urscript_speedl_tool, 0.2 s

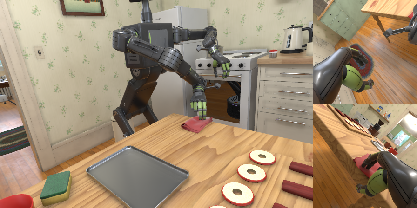R 190 379 881, -9 91 -40, -19 -41 -89, 49, tips 15 16 124, 24 78 126, 6 81 126, -10 40 66, -21 39 59. L 363 232 1145, 0 100 0, -49 0 87, 47, tips 15 -16 124, 24 -78 125, 6 -78 125, -10 -40 66, -21 -39 59. Camera 383, -3 31 95, 99 10 0

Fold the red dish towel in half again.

speedl(in_tool([0.007, -0.013, 0.012, -0.69, -0.01, 0.00]), a=5) # right
rq_move(132) # right
set_thumb([0.000, 0.000, 0.000]) # right
set_index([0.002, -0.002, -0.006]) # right
set_middle([0.003, -0.007, -0.004]) # right
set_ring([0.000, 0.000, 0.000]) # right
set_little([0.000, 0.000, 0.000]) # right
speedl(in_tool([0.000, 0.000, 0.000, 0.00, 0.00, 0.00]), a=5) # left
rq_move(129) # left
set_thumb([0.000, 0.000, 0.000]) # left
set_index([0.000, 0.000, 0.000]) # left
set_middle([0.000, 0.000, 0.000]) # left
set_ring([0.000, 0.000, 0.000]) # left
set_little([0.000, 0.000, 0.000]) # left
